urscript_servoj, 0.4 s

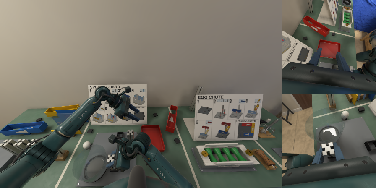R joints 10 1 -47 110 -145 81 -36, 296 134 94, 0 69 -73, 100 0 -1, 30. L joints 44 24 -39 100 -102 82 -39, 461 8 219, 0 -71 -70, -100 0 -1, 48. Torso joints 480. Base. Camera 116 -3 604, 81 -2 -58, -3 -100 0
servoj([0.1693, 0.0150, -0.8136, 1.9224, -2.5284, 1.4193, -0.6199]) # right
rq_move(186) # right
servoj([0.7648, 0.4151, -0.6816, 1.7417, -1.7744, 1.4372, -0.6811]) # left
rq_move(144) # left
set_torso([0.480])
set_base([0.000, 0.000, 0.0000])

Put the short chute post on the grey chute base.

servoj([0.1715, 0.0140, -0.8173, 1.9235, -2.5348, 1.4258, -0.6147]) # right
rq_move(144) # right
servoj([0.7655, 0.4152, -0.6815, 1.7435, -1.7743, 1.4380, -0.6790]) # left
